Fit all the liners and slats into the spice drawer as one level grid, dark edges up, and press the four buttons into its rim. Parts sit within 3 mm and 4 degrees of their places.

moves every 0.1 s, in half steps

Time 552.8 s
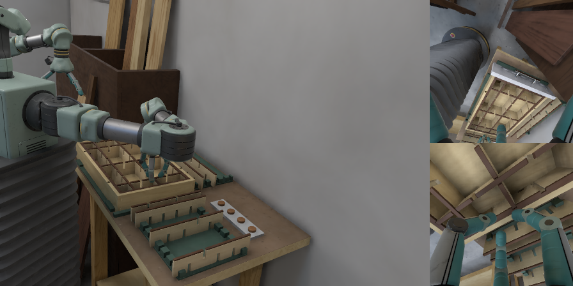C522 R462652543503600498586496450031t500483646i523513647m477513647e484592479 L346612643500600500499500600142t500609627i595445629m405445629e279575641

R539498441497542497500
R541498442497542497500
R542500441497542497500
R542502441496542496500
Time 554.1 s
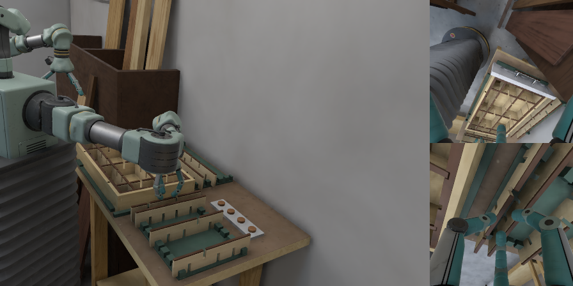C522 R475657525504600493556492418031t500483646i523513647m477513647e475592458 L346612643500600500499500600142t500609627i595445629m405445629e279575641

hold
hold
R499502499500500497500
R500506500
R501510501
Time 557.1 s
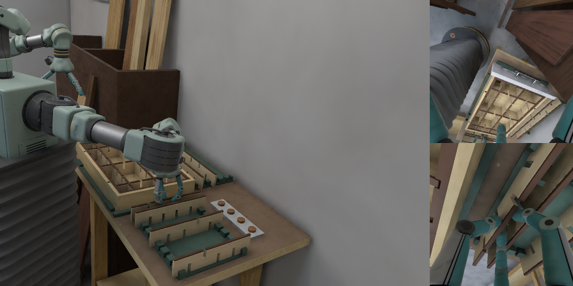C522 R475663526505600493556491418025t500493645i523514647m477514647e476592460 L346612643500600500499500600142t500609627i595445629m405445629e279575641

Rt500513494m500499500
Rt500515492i500497499m500497500
Ri499495499m500494500
Ri499493498m500491499
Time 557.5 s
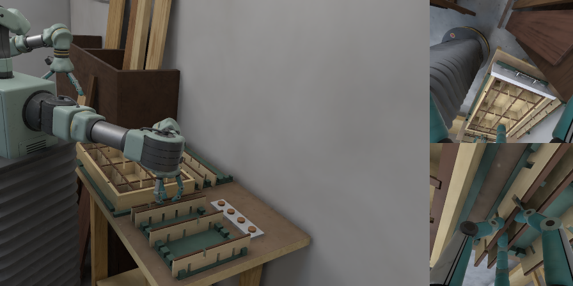C522 R475663526505600493556491418024t500497644i523516647m477516647e476592461 L346612643500600500499500600142t500609627i595445629m405445629e279575641

Rt500513493i499490498m501489499
Ri499488497m501487497
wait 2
Ri499498500m500498499
Ri499497500m500497499
Ri499495500m501495499
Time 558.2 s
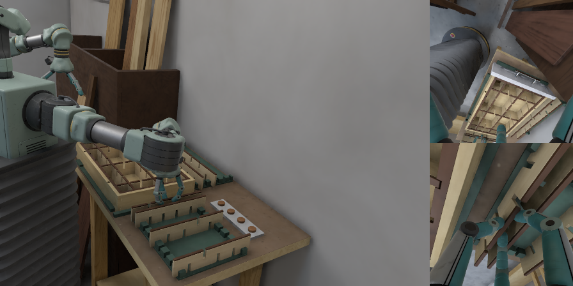C522 R475663526505600493556492418024t500497645i523516647m477516647e476592461 L346612643500600500499500600142t500609627i595445629m405445629e279575641

R499498496i499492499m501492498
Ri498489499m501488498
Ri498486497m502486497
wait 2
R499498499499500499500
Ri500498499m501497500
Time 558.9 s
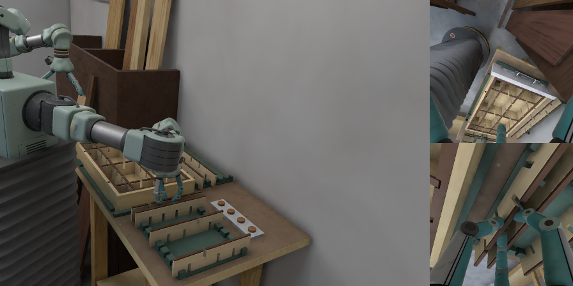C522 R475663526505600493556491418023t500496645i523514647m477515647e476592460 L346612643500600500499500600142t500609627i595445629m405445629e279575641

R497498500497500497500i499497498m501496499
R496498501496500496500i499495497m501494499
R496498501492500494500i499492497m501491498
R494498503490498493500i498489497m501488498
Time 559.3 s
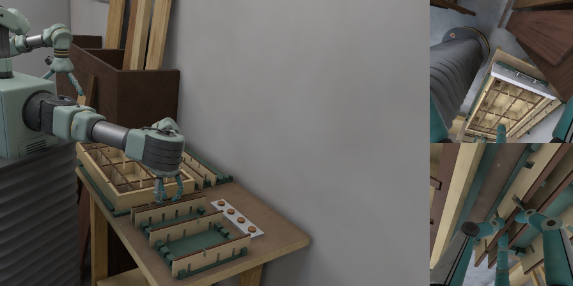C522 R475663526507599491556488418024t500498645i524517646m477516647e477592462 L346612643500600500499500600142t500609627i595445629m405445629e279575641

R494496503490498493500i498486497m502486497
R494490503493500493500
R494484500
R494480500
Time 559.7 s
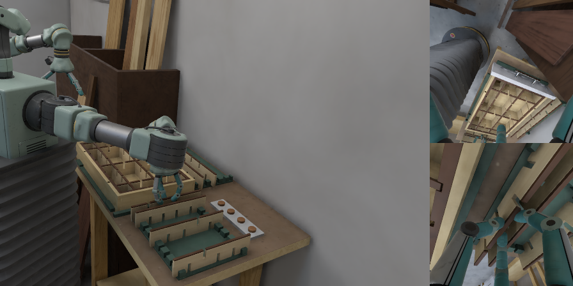C522 R475663527510598486556483419023t500497645i523515646m477515647e479593466 L346612643500600500499500600142t500609627i595445629m405445629e279575641

R496482499
R497482500
R497482500
R499482501
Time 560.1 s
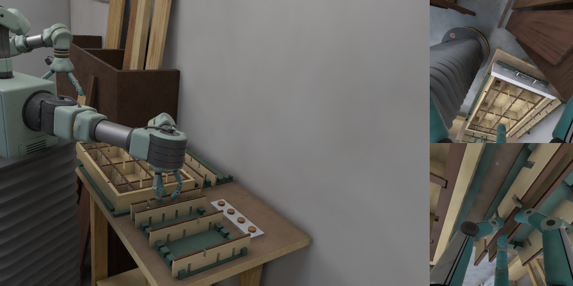C522 R474660527511598486555482419023t500497645i523515646m477515647e479592466 L346612643500600500499500600142t500609627i595445629m405445629e279575641

R497482500
R500482500
R499482499
R499486499
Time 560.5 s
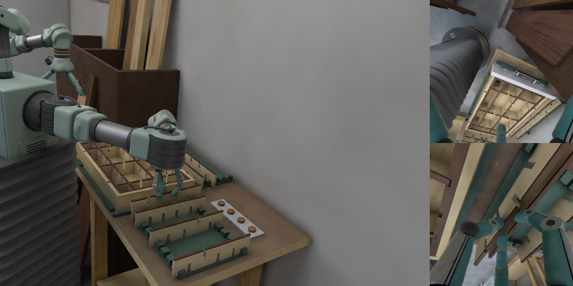C522 R475657527511598486555482419023t500497645i523515646m477515647e479592466 L346612643500600500499500600142t500609627i595445629m405445629e279575641

R496488499
hold
hold
R499496499
hold
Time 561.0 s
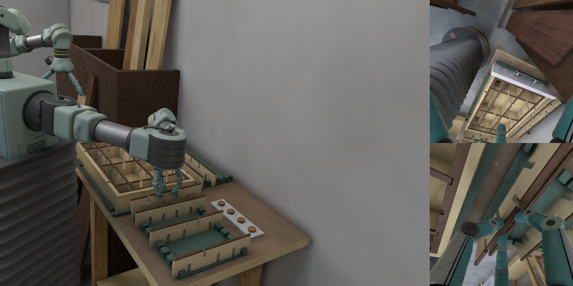C522 R474656527511598486555482419023t500497645i523515646m477515647e479592466 L346612643500600500499500600142t500609627i595445629m405445629e279575641

hold
R496486499e501512504
R496472499
R496452499
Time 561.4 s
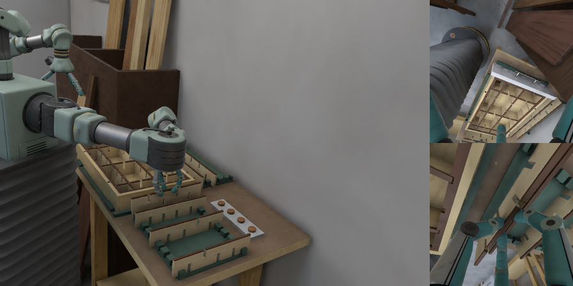C522 R474654527511598486555482419023t500497645i523515646m477515647e479593466 L346612643500600500500500600142t500609627i595445629m405445629e279576641

R496438499
R494432506500510500500
R492438511503520500500
R490458518503532500500
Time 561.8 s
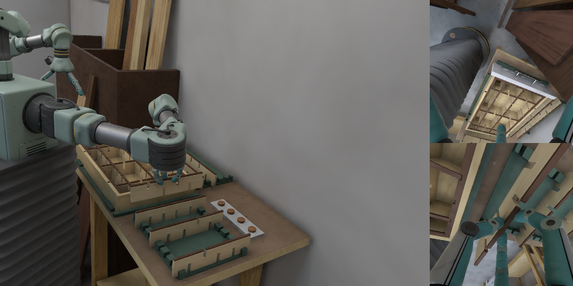C522 R474644528510599486550483415023t500497645i523515646m477515647e479592467 L346612643500600500499500600142t500609627i595445629m405445629e279576641

R486478523504538499500
R483492525503540500500
R482496527506542500500
R482496527504542501500
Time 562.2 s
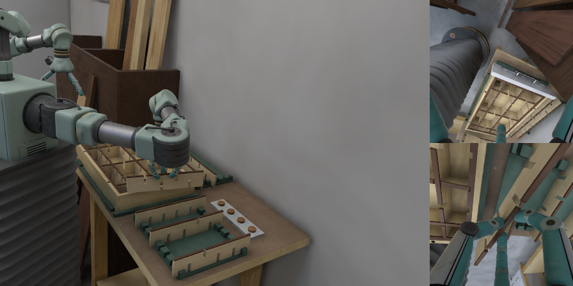C522 R471642532507599487528485405023t500497645i523515646m477515647e481592471 L346612643500600500499500600142t500609627i595445629m405445629e279576641

R483496525506544500500
R483496525504542501500
R484494524506542500500
R484494524503542500500
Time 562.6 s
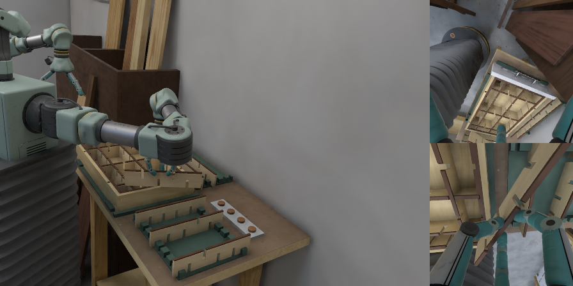C522 R469642536503599488507488401023t500497645i523515646m477515647e483592475 L346612643500600500499500600142t500609627i595445629m405445629e279576641

R484494524503542500500
R483496525503542500500
R483498525503542500500
R482498527501544501500
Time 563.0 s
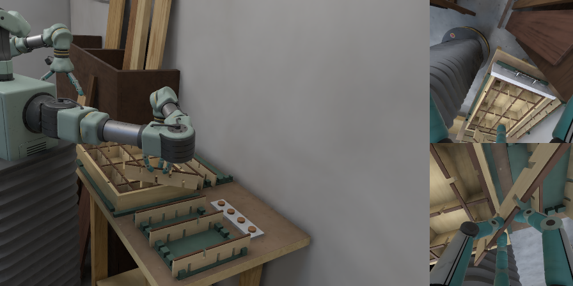C522 R467642541500599489479489403023t500497645i523515646m477515647e484592480 L346612643500600500499500600142t500609627i595445629m405445629e279576641

R480498525501544501500
R480498525501544501500
R483498525501542501500
R484498524501542501500
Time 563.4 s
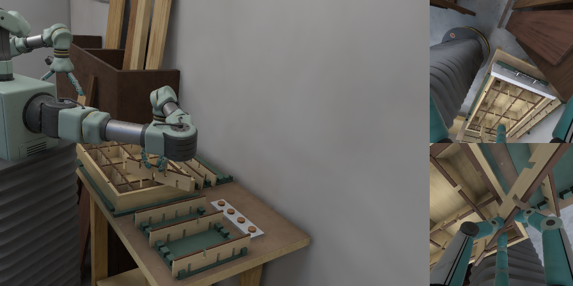C522 R464642546497599490458489410023t500497645i523515646m477515647e486593485 L346612643500600500499500600142t500609627i595445629m405445629e279576641

R484498524500542503500
R483498523500542503500
R484498524499542501500e506498528
R484498524499542501500
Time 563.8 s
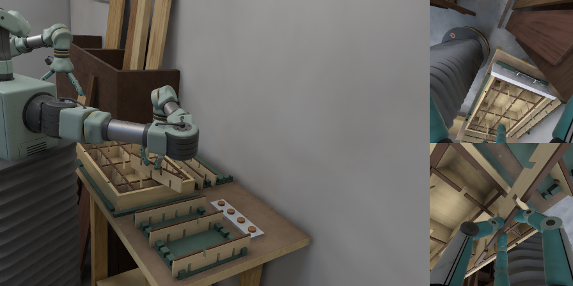C522 R462642550493599491435488425023t500497645i523515646m477515647e486594488 L346612643500600500499500600142t500609627i595445629m405445629e279576641

R484496524499542501500
R484498521499544501500
R484496521500544500500
R484494521501544499500
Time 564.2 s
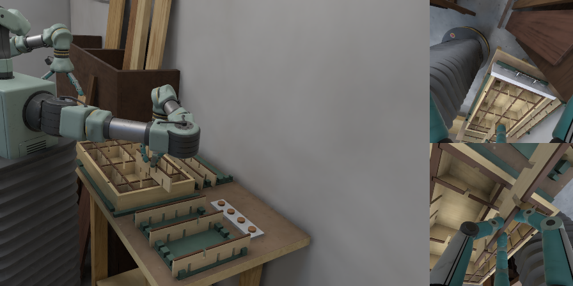C522 R460642554490599492420487442023t500496645i523515646m477515647e487594492 L346612643500600500499500600142t500609627i595445629m405445629e279576641

R484496521500542497500
R483496520500542497500
R484498518500542497500
R484498518501542499500
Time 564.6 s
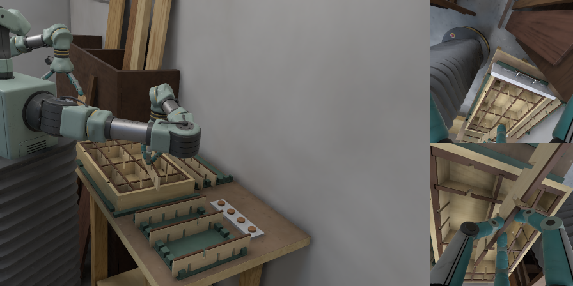C522 R457642558490599495408489464023t500496645i523515646m477515647e487595496 L346612643500600500499500600142t500609627i595445629m405445629e279576641

R484496518501542499500
R484496518501542499500
R484496516500542497500
R486498514500544497500
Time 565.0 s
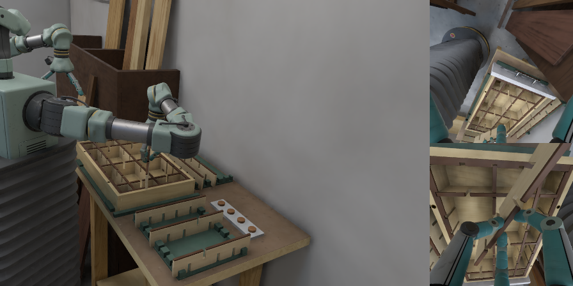C522 R455642561490599498401490491023t500496645i523515646m477515647e488597499 L346612643500600500499500600142t500609627i595445629m405445629e279576641

R486498514500544497500
R486498514501544499500
R483496514501542499500e501504518
R482498516503542500500
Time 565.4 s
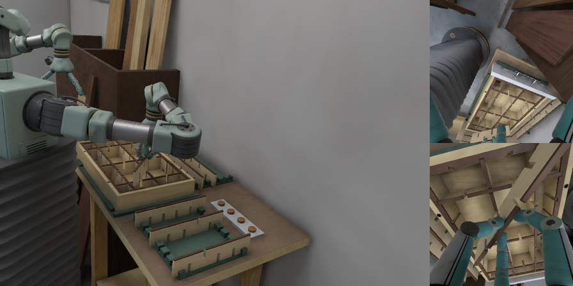C522 R453642564491600501402491516023t500496645i523515646m477515647e488598501 L346612643500600500499500600142t500609627i595445629m405445629e279576641

R483496517503542500500
R483496517501542501500
R486496517500542500500
R484498516500542500500
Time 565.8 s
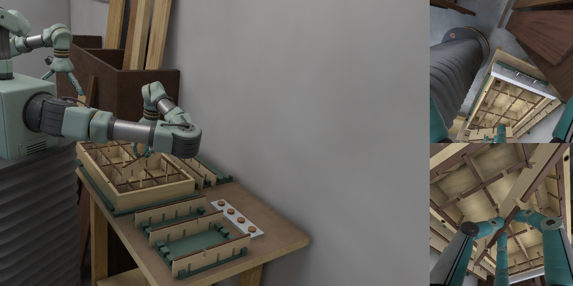C522 R450642568492600504409491540023t500496645i523515646m477515647e488599504 L346612643500600500499500600142t500609627i595445629m405445629e279576641

R484498516501544501500
R483498517501544501500
R483498520501544501500
R483498523501542501500
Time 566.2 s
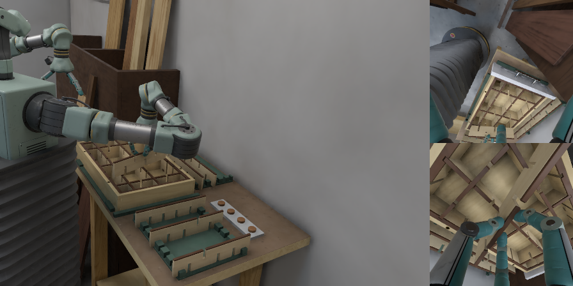C522 R448642571492599507422490562023t500496645i523515646m477515647e488601508 L346612643500600500499500600142t500609627i595445629m405445629e279576641

R480500525503542503500
R479500530503538503500
R479502530501534501500
R480502525501528501500
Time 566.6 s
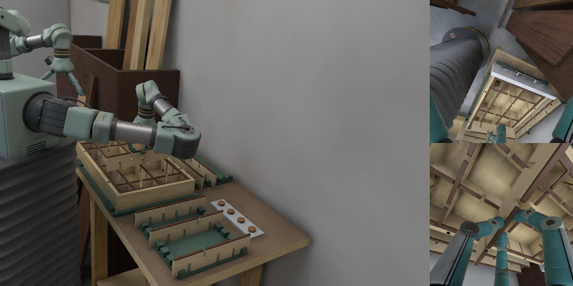C522 R445643576493599509438488577023t500496645i524515646m477515647e487604514 L346612643500600500499500600142t500609627i595445629m405445629e279576641

R486502520501520501500
R490500510501512501500
hold
R497498500
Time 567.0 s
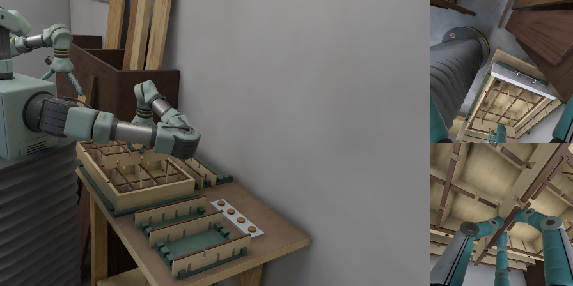C522 R444644578493599510444487582023t500496645i524515646m477515647e486606517 L346612643500600500499500600142t500609627i595445629m405445629e279576641

hold
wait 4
R497498500
R497502500499500499500
R497504500
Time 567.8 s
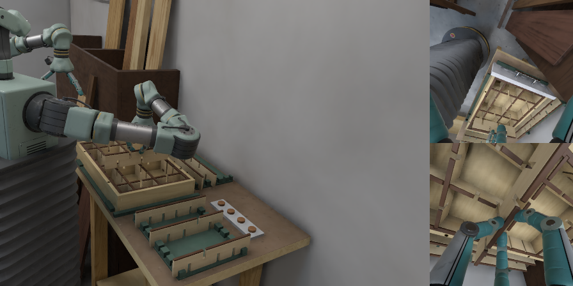C522 R443644579493599510444488582023t500496645i524515646m477515647e486606518 L346612643500600500499500600142t500609627i595445629m405445629e279576641

R497506500497502497500
R497506497
R497504497
R500502497
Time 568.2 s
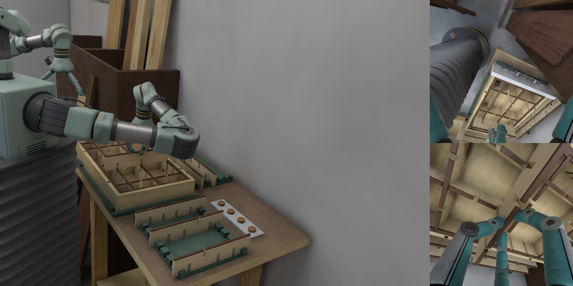C522 R443645579494599509444489582023t500496645i524515646m477515647e486606519 L346612643500600500499500600142t500609627i595445629m405445629e279576641

hold
hold
R499498499
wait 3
R497498497
R499498496500500497500
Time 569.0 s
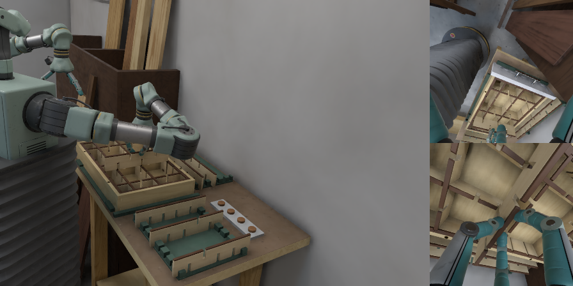C522 R444646579494599509444489582023t500496645i524515646m477515647e486607518 L346612643500600500499500600142t500609627i595445629m405445629e279576641

R500500497
R500500497
R499502499
hold
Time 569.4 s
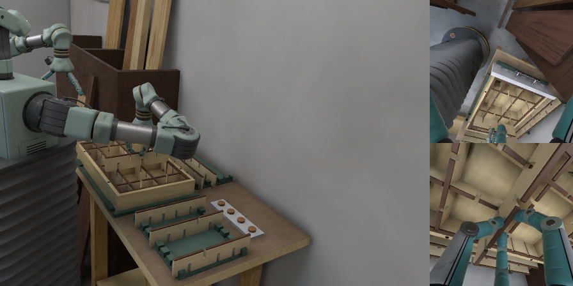C522 R444646578495599509444490582023t500496645i524515646m477515647e486607518 L346612643500600500499500600142t500609627i595445629m405445629e279576641

R499502499
hold
R499502499
hold
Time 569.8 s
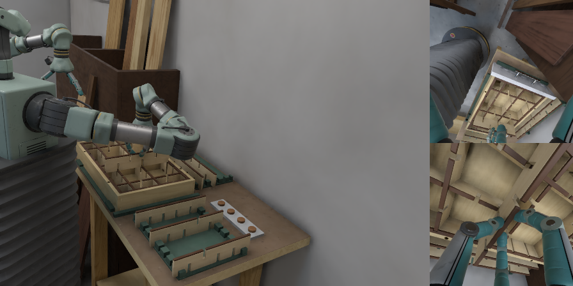C522 R444647578495599509444490582023t500496645i524515646m477515647e486607518 L346612643500600500499500600142t500609627i595445629m405445629e279576641

R500502497
hold
R497500497
hold
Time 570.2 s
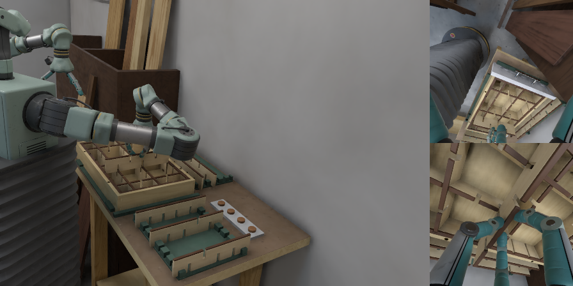C522 R444648578495599509444490582023t500496645i524515646m477515647e486607518 L346612643500600500499500600142t500609627i595445629m405445629e279576641

hold
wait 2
R499498499
R500500497
R500504497
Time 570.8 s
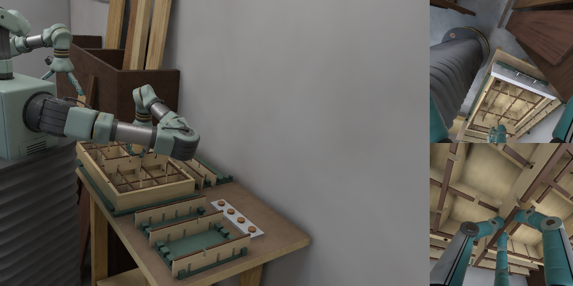C522 R444648578495599509444490582023t500496645i524515646m477515647e486607518 L346612643500600500499500600142t500609627i595445629m405445629e279576641

R500506497
R500510497499500501500
R499510499
R499512499
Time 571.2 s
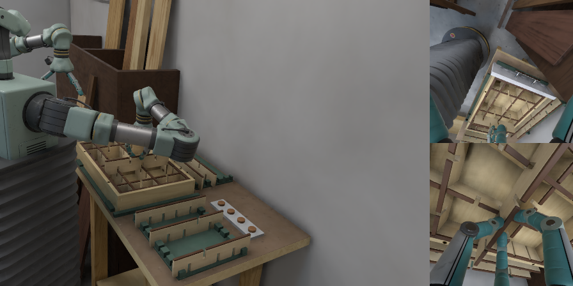C522 R444650578495600508444490582023t500496645i524515646m477515647e486608517 L346612643500600500499500600142t500609627i595445629m405445629e279576641

R499512499
R499514499
R499510499
R499508499
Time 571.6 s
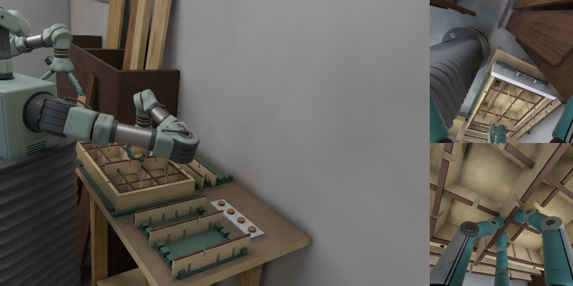C522 R444653578495600508444490582023t500496645i524515646m477515647e486610517 L346612643500600500499500600142t500609627i595445629m405445629e279576641

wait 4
R497498497
hold
R496500499
R497502500
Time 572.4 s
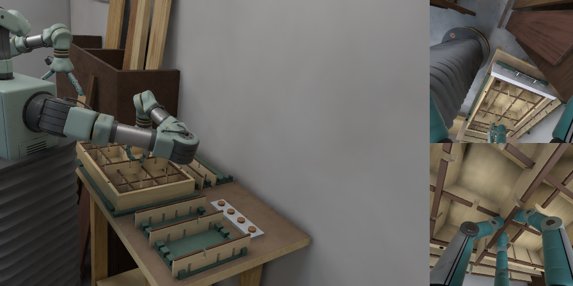C522 R444653578495600508444490582023t500496645i524515646m477515647e486610517 L346612643500600500499500600142t500609627i595445629m405445629e279576641

R497504497
R497504497
R497504497
R499502499499500499500
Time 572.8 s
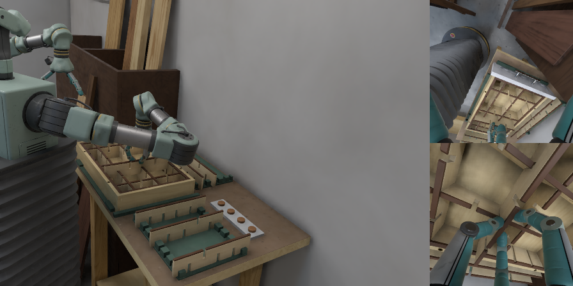C522 R444654578495600508444490582023t500496645i523515646m477515647e485611517 L346612643500600500499500600142t500609627i595445629m405445629e279576641

R499504499
R496504499
R496504499
hold
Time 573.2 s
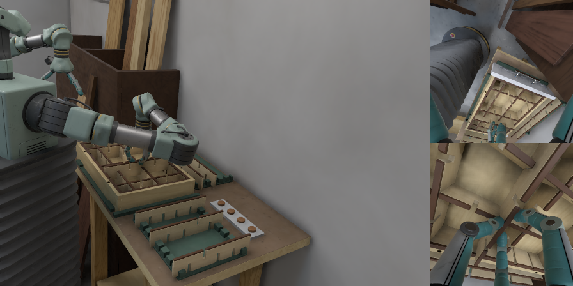C522 R443656578495600507444491583023t500496645i523515646m477515647e485611517 L346612643500600500499500600142t500609627i595445629m405445629e279576641

R497502497
R496500499
R496500499
hold
